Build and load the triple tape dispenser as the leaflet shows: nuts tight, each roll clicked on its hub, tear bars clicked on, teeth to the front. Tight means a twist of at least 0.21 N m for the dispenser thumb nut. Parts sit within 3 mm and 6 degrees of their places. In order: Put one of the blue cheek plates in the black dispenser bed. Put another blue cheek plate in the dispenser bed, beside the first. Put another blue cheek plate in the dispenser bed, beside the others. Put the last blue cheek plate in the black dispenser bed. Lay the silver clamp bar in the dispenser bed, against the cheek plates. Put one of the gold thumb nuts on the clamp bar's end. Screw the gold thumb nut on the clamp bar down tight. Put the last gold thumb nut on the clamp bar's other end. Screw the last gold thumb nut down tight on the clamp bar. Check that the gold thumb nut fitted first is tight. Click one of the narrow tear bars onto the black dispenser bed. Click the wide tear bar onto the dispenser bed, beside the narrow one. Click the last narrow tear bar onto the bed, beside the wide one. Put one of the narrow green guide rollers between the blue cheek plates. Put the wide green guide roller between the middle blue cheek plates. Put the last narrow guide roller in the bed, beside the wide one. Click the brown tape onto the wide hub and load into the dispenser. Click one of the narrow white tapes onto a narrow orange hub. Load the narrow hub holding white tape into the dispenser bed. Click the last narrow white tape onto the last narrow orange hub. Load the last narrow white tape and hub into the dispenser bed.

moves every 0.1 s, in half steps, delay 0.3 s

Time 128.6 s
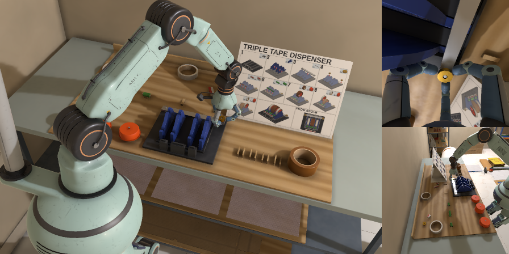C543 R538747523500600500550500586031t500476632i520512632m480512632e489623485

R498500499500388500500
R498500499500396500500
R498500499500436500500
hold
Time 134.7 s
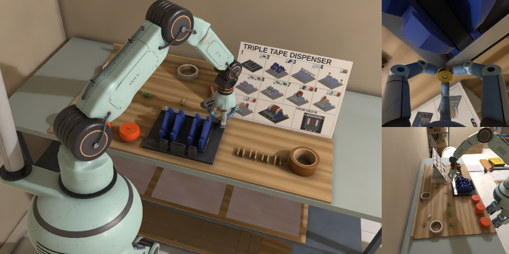C543 R537747523500600500489500599033t500475632i521512632m479512633e489623485

hold
hold
Rt500505500i496497500m505498500
R502502501500500500500
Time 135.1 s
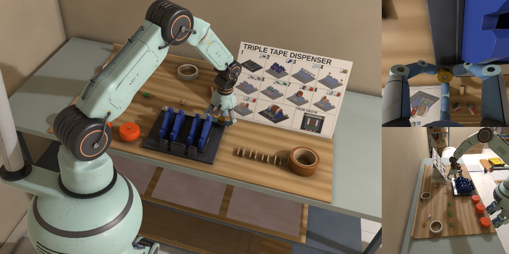C543 R537747523500600500435500576033t500475632i521512632m479512633e489623485

Rm505498500
R500500500t500498501m504497500
R500500500500508500500t500498500i501500500m504497500
R502502501500546500500t500499500i499500500m501499499
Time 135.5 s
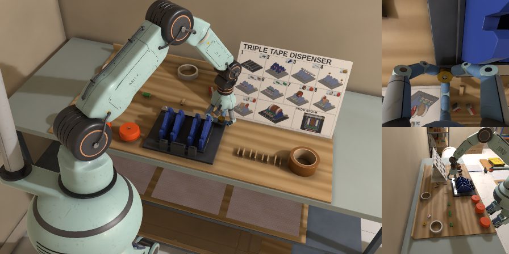C543 R537747523500600500435500576026t500479632i518510632m482511633e489623485

R502502501500588500500t500504498i495497497m504497496
R502500501500608500500t500507497i491495495m507495494
R501500498500612500500t500508496i489494494m510493493
R501498498500610500500i491495494
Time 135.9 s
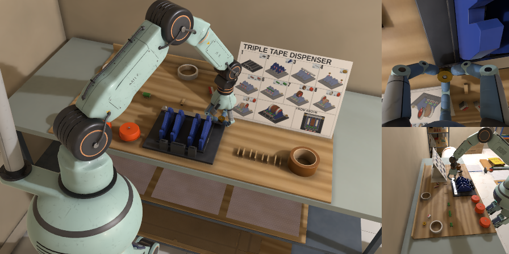C543 R537747523500600500455500589025t500478632i518510632m485510633e489623485

R501498498500602500500t500504498i495497497m505494496
R501500498500564500500t500502499i499499499m501496499
Rt500499500i502500500m496500501
Rt500497500i504501500m494501501
